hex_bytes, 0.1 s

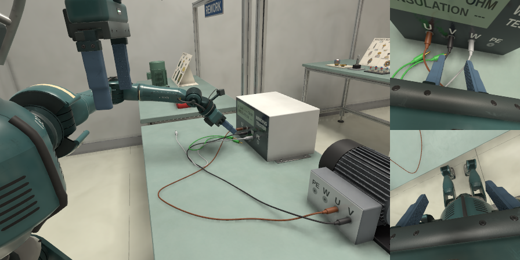R -126 77 370, 0 100 0, 3 0 -100, 110. L 124 383 937, 69 71 13, 18 0 -98, 38. Base. Camera 469, -2 38 93, 100 6 0

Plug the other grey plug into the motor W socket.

8008008008008008000007887017DC7CA801835A83800800800
